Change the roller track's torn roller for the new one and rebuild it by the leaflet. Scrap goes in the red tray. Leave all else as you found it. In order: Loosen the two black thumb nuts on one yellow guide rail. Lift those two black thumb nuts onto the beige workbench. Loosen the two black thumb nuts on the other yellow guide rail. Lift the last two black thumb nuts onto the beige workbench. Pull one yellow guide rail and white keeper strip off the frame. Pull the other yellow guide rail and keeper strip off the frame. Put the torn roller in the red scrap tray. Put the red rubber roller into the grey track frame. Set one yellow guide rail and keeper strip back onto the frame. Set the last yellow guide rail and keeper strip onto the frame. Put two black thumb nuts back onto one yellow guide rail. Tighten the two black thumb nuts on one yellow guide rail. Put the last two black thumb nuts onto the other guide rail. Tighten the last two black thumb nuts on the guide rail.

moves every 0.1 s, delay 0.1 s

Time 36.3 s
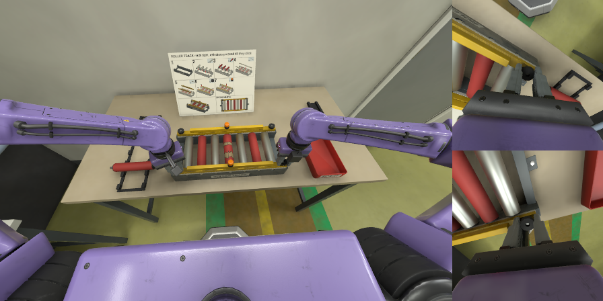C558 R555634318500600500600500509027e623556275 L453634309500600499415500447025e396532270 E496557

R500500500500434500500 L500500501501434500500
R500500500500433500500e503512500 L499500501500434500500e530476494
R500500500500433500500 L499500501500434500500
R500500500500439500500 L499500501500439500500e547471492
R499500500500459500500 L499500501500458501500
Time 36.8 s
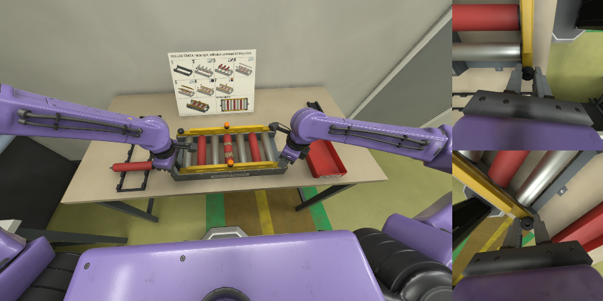C558 R555634318500600500546500589027e625561275 L453634309501600500499500400025e408521268 E496557

R499500500500480500500 L499500500500479501500
hold
hold
hold
R499500500500500500510 L499500500500501501510
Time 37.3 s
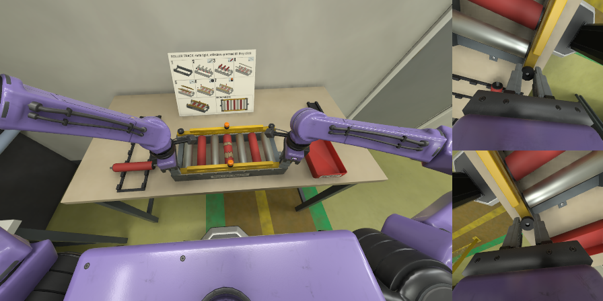C558 R555634318500600500521500598027e625562275 L453634309501600500527500404025e418516266 E496557

R499500500500500500508
R500500500
hold
R501500500500505500500 L500500500500505500500
R501500500500524500500 L500500500500524500500
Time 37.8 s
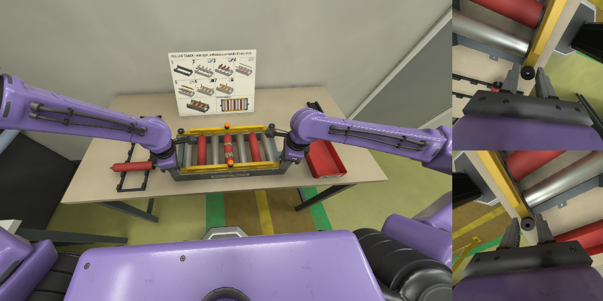C558 R555634318500600500522500598035e625562274 L453634309500600500525500403035e418516266 E496557

R500500500500545500500e499498500 L500500500500545500500e473514504
R499500500500560500500 L500500500500560500500
R499500500500565500500 L500500500500565499500e462523505
R500499500500566500500 L500500500500566500500
R500499500500566500500 L500500500500566500500e467526505
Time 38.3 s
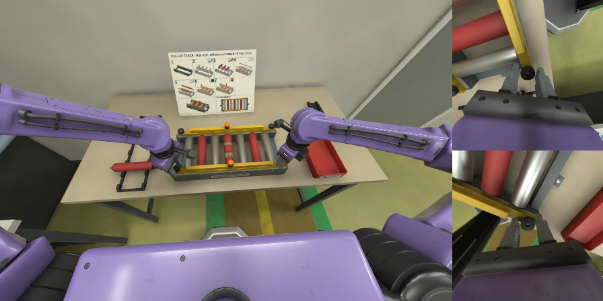C558 R555634318500600500581500558035e625560274 L453634309500600500454500411035e409521268 E496557

R500500500500566500500 L500500500500566500500
R500500500500566500500e497492501 L500500500500566500500e471528504
R500500500500566499500 L500500500500566500500
R500500499500567500500 L500500500500566500500e478525503
R500500500500567500500 L500500500500565500500
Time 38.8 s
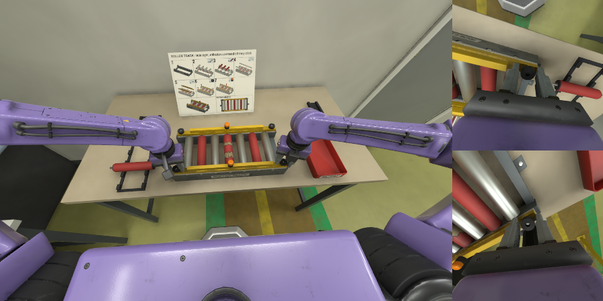C558 R555634318500600500593500463035e624557275 L453634309500600500400500492035e396532269 E496557

R500500499500566500500e497490500 L500500500500565500500e482524502
R500500500499566500500 L500500500500566500500
R500500500499566500500 L500500500500566500500e485523501
R500499500500566500500 L500500500500566500500
R500500500500566500500e494486500 L500500500500566500500
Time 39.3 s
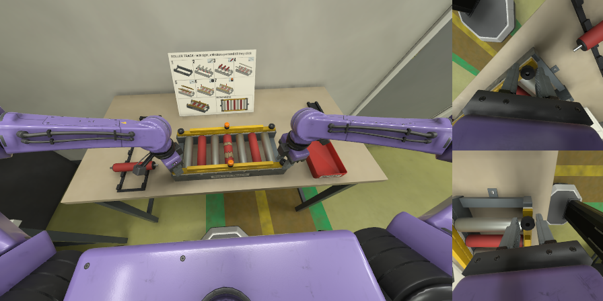C558 R555634318500600500508500400035e621550275 L453634309500600500448500585035e387544270 E496557

R500500499500566500500 L500500500500566500500
R500500500500566500500e492484501 L500500500500566500500e491519500
R500500500500566500500 L500500500500566500500
R500500500500566500500e489480500 L499500500500566500500
R500499500500566500500 L500500500500566500500
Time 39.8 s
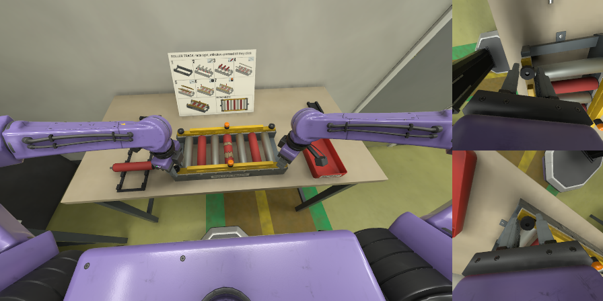C558 R555634318500600500426500433035e618544275 L453634309500600500535500594035e384551271 E496557

R500499500500566500500e485478500 L500500500500566500500e494516500
R500500500500566500500 L500500500500566500500
R500500500500566500500e481476500 L500500500500566500500
R500500500500566500500 L500500500500566499500
R500499500500566500500e476474499 L500500500500566499500e495515499
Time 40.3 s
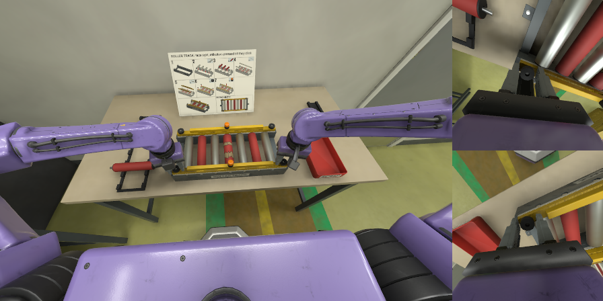C558 R555634318500600500407500536035e609531275 L453634309500600500599500510035e382558271 E496557

R500499500500566500500 L500500500500566499500
R500500500500566500500e471475498 L500500500500566500500
R500500500500566500500 L500500500500566500500
R500500500500566500500e467477498 L500500500500566500500
R500499500500566500500 L500500500500566499500
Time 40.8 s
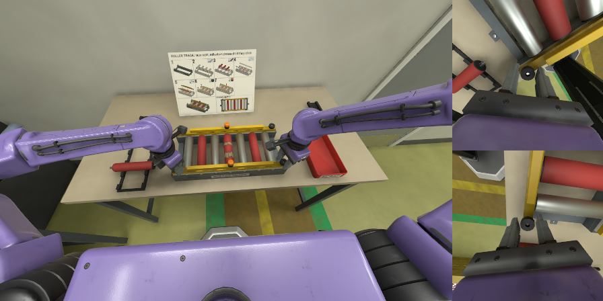C558 R555634318500600500471500596035e599522274 L453633309500600500569500428035e380562271 E496557

R500500500501560500500e452475497 L500500499500561500500e497513499
R501500500501541500500 L500500499500541500500
L499500500500520500500
R500499500500506500500
L501500500500501500500
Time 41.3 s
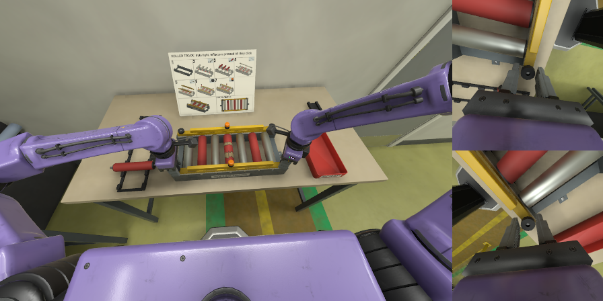C558 R555634318500600500537500593035e583513273 L453634309500600500510500401035e380567271 E496557

hold
R500500500500499500465 L500500499500500500465
hold
hold
hold
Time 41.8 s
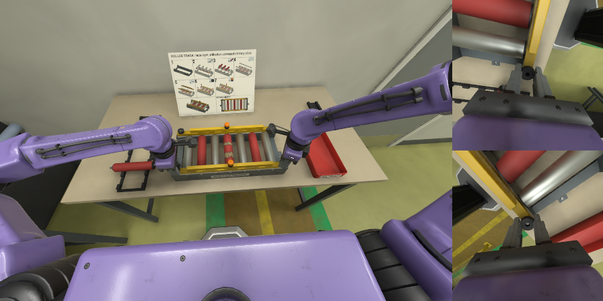C558 R555634318500600500537500593026e582513273 L453634309500600500510500400026e380567271 E496557

R500500500500495500500e497499500 L499500500500495500500
R499500500500475500500e502501501 L499500500500475500500
R499500500500454500500 L499500500500454500500
R499500500500440500500e535516502 L499500500500440500500
R499500500500435500500 L499500500500435500500
R499500500500434500500e545525502 L499500500500434500500
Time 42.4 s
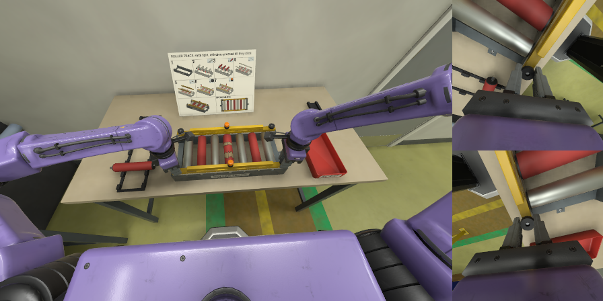C558 R555634318500600500493500600026e587515273 L453634309500600500551499414026e380564270 E496557

R499500500499434500500 L499499500500433500500e503489500
R499499500499434500500 L499499500500434501500
R499499500499434500500e534528501 L500499500500434501500
R499499500499434500500 L500499500500434500500
R500499500499434500500e528529501 L500499500500434500500e504487501
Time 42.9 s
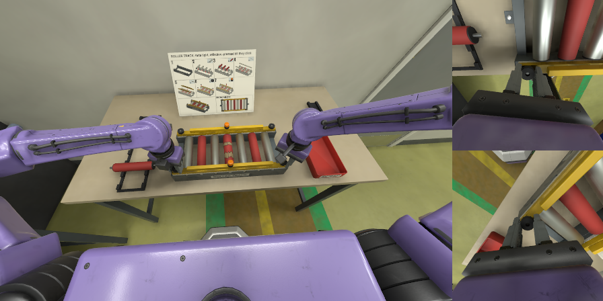C558 R555633318500600500408500539026e607529274 L453634309500600500600500507026e381558270 E496557

R500499500500434500500 L500499500500434500500
R499499500500434500500e523528500 L500499500500434500500
R499499500500434500500 L500499500500433500500
R499499500500434500500 L500499500500434500500e506485500
R499499500500434500500e515523500 L500499500500434500500
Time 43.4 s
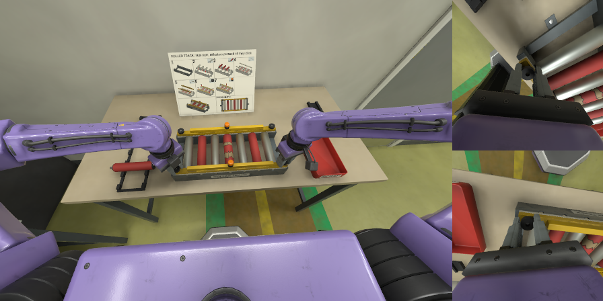C558 R555633318500600500413500451026e615538274 L453633309500600500556500583026e383553270 E496557

R500499500500434500500 L500499500500434500500
R500499500500434500500 L500498500500434500500e509482499
R500499500500434500500 L500498500500434500500
R500498500500434500500 L500498501500434500500e511481499
R500498500500434500500 L500498501500433500500
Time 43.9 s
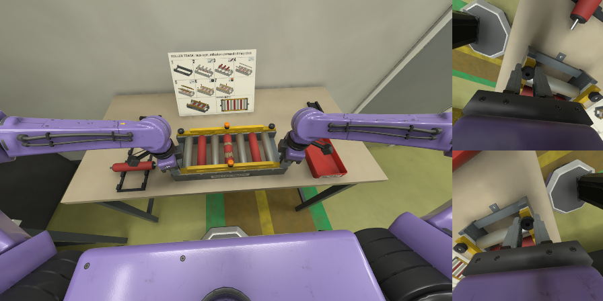C558 R555633318500600500495500400026e620547274 L453633309500600500460500592026e386545270 E496557

R500498500500434500500 L500498501500433500500e513479499
R500498500500434500500 L500498501500434500500
R500498500500434500500 L500498501500434499500e516478498
R500498500500434500500 L500498501500434499500
R500498500500434500500 L500498501500433500500e520476496
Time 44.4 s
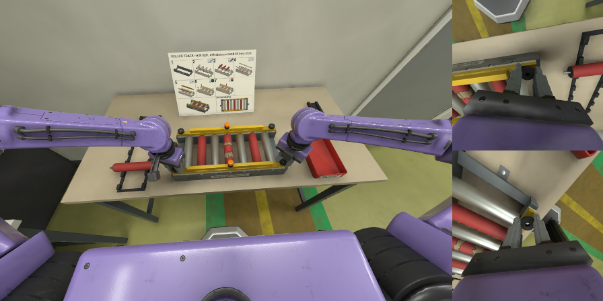C558 R555634318500600500581500442026e623553274 L453634309500600500401500515026e393536270 E496557

R500498500500434500500 L500498501500434500500
R500498500500433500500 L500498501500434500500e524476495
R500498500500433500500 L500497501500434500500
R500497500500434500500e503510500 L500497501500434500500e530475494
R500497500500434500500e503513500 L500497501501434500500e533475493
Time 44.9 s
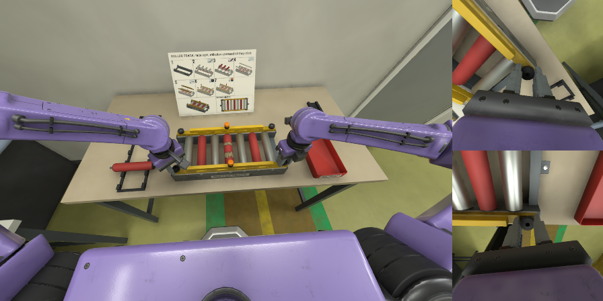C558 R555633318500600500588500547026e624558274 L453633309500600499443500418026e406523268 E496557

R500497500500434500500 L500497501501434501500
R500497500500439500500 L500497500500439501500
R499499500500458500500 L499499500500458500500
R499501500 L499500500500479500500
R499501500500494500500
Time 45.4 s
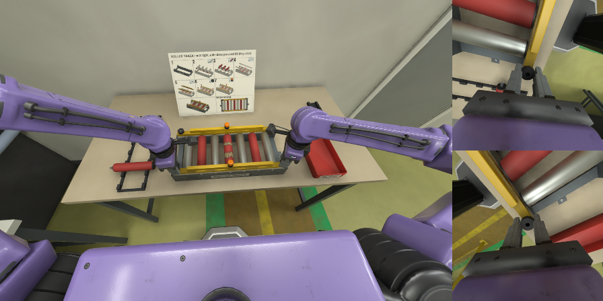C558 R555633318500600500526500597026e625561275 L453633309500600500521500402026e418515266 E496557

hold
hold
R500497500500506500500 L500498500500506500500
R500494500500512500500 L500495500500513500500
R501490500500524500500 L499490500500525500500
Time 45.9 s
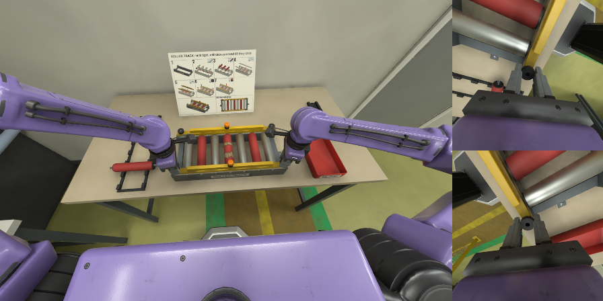C558 R555633318500600500522500598026e625561274 L453633309500600500525500403026e419515265 E496557

R503487501500535500500e502497495 L496487500500535500500e472508493
R511488502500546500500e505500490 L489488501500545500500e461514493
R519491505500552500500e508504486 L480492502500552500500e454521492
R528496507500556500500 L470497504500556500500e449527490
R535501509500559499500 L464501504500559500500e448532488
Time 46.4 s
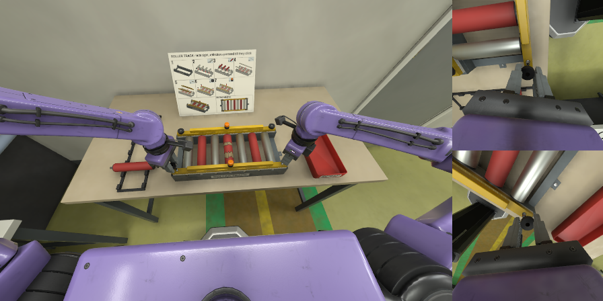C558 R558628319499600500569500572026e627561271 L450628309500600500471500404026e406519262 E496557

R536505509500560499500 L463505504500560501500e452536488
R533510508500560499500 L466511503500560501500e458537490
R525519506500560499500 L474520503500560501500e468537497
R516528504500561499500 L483528502500560501500e476536504
R508536502500561500500 L492536501500561501500e484534511
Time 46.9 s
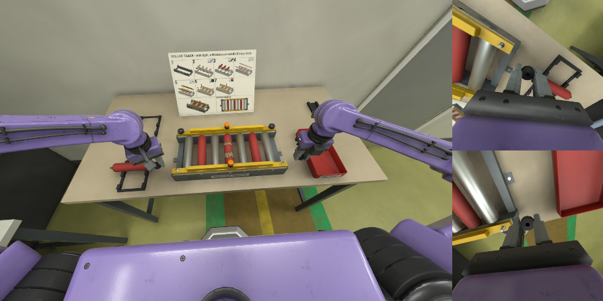C558 R572631323500600500600500490026e631566263 L435631311501600500407501464026e385535257 E496557

R503540501500560500500 L497539501501560500500e489532514
R501540500500557500500 L500540500500557500500e492530515
R500538500500552500500 L500538499501552500500
R500533499500540500500 L500533499501540500500
R500526499501527500500 L500527500501527500500
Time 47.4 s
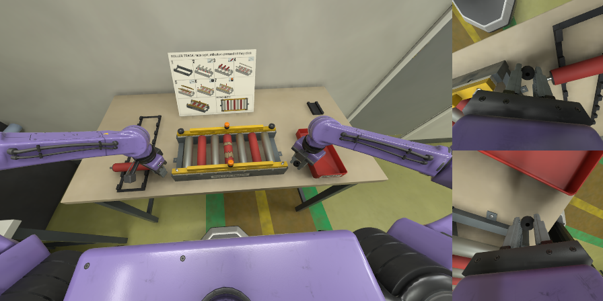C558 R574649323500600499549499413026e629567267 L433649311500600500417500555026e380550264 E496557

R500517499501514500500 L501518500500514500500
R500510500 L501510500
R500505500 L501504499
hold
hold
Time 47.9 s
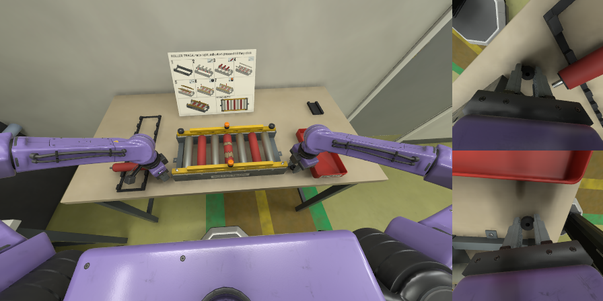C558 R574655323500600500533500406026e629567269 L433655311500600500428500569026e381552267 E496557

hold
hold
R500501500500500500514 L499500500500500500514
hold
hold
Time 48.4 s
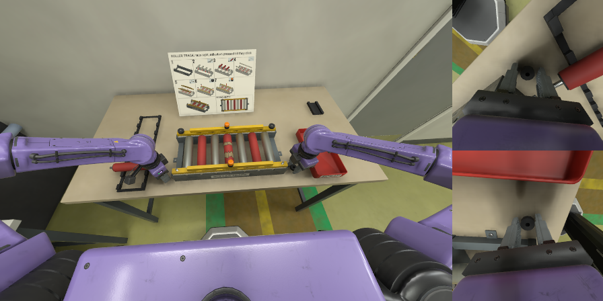C558 R574656323500600500533500406041e629567269 L433655311500600500428500569040e381552267 E496557

L500500500
R500497500 L500498500
R500492500 L501493500
R500484500500505500500 L500485500500504500500
R500475500500514500500 L500475500500511500500e493496487
R500466500500528500500 L500467500500523500500
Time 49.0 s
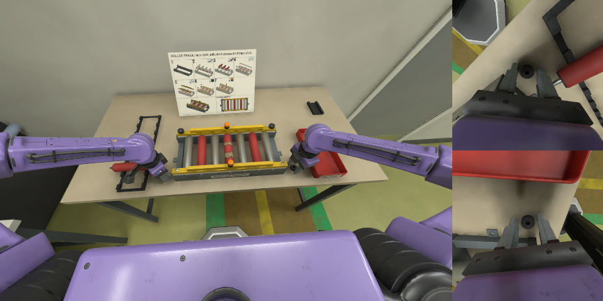C558 R574653323500600500532500405040e629567268 L433653311500600500428500570040e381551265 E496557

R500461499500542500500 L500461500500535500500
R500459499499553500500e503498490 L500459500500544500500
R500459500499560500500 L500459500499549500500
R499461502499562500500 L501461502499551500500e494501487
R497465505500563500500 L502464505499552500500e497501494
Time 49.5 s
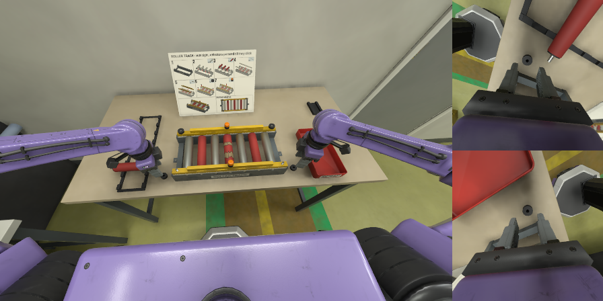C558 R574637323500600500470500405040e631566263 L433637311500600501472500596040e377550257 E496557

R493472512500563500500 L505472512500552500500e502500504
R489481520500564500500 L508481522500552500500e508497515
R485489528499564500500 L511490530500552500500e513496524
R483495534500564500500 L513495537500552500500e516500530
R481497537500563500500 L514498539500551500500e517503532
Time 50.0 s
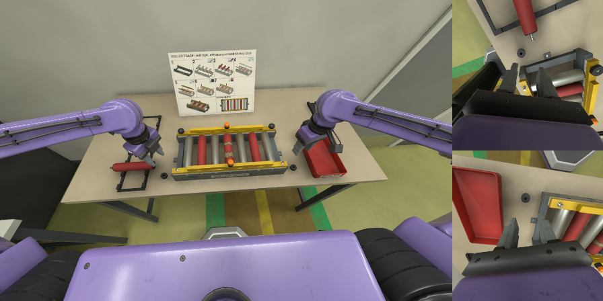C558 R571626329500600500404500470040e626555268 L436626318500600500549500587040e378550260 E496557

R480498537501563501500 L514499539500551500500e518506532
R480498537501563501500 L514498539501552500500e519509531
R480498536501563500500 L514498539501552499500
R480498537501563500500 L515498539501552499500
R480498537501564500500e456481527 L514499539501552499500
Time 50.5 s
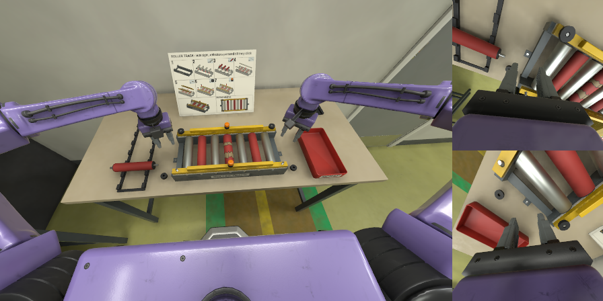C558 R562625345500600499421501562040e610541283 L442625334500600499596501526040e386552274 E496557

R481499537501564500500e457487525 L514499539501552500500
R481499536501563501500e457491524 L514500538501552500500
R483502532501562500500e458494521 L513502534501551500500
R486506525501560500500e454490516 L510506527501549500500
R491509517501551500500e454488510 L506509518501542500500
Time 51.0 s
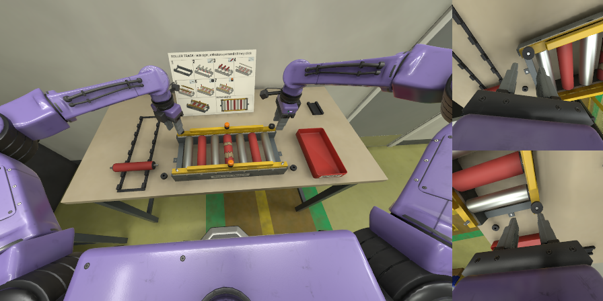C558 R554624360500600499506501600040e590534293 L448624351500600499586500450040e396558286 E496557

R495508509501539500500e461488505 L502509509501531500500
R499505504501524500500e474492501 L500507503500519499500
R500502501501512500500 L500503501500509500500
R501501500
L501500500501501500500
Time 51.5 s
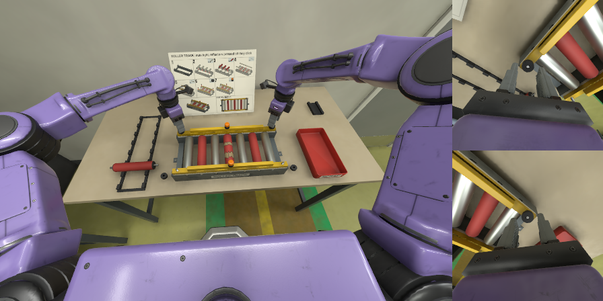C558 R551627365500600500558500581040e575530296 L449627356500600499556500417040e399563289 E496557

hold
hold
hold
hold
R500504499500502500500 L500504500499499500500
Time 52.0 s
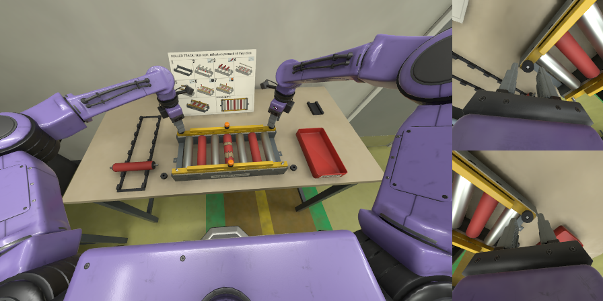C558 R551627365500600500558500581040e575530296 L449627356500600500555500417040e399563289 E496557

R500508499500505500497e493500502 L500508500499498500497
R500514499500506500500e487501504 L500514500
R500518500500506500500e484502505 L500517500500498500500
R499517500e485503505 L500516499
R500512500e489503504 L500513499
